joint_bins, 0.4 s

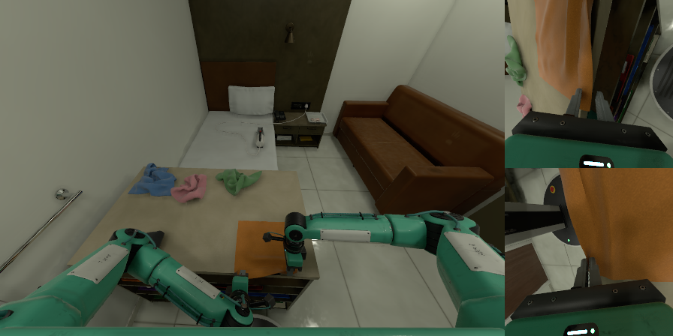R joints 57 40 -97 115 75 -80 -11, 343 -137 818, -34 1 -94, 94 -4 -34, 3. L joints 46 20 -118 123 -6 -102 23, 323 37 802, 67 -2 -74, -74 3 -67, 27. Torso joints 722. Base. Head 0 42. Camera 137 -1 1520, 74 0 -67, 0 -100 0

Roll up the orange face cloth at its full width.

128 128 128 128 128 128 128 15 129 129 129 129 129 129 127 30 128 128 128 128 128 128
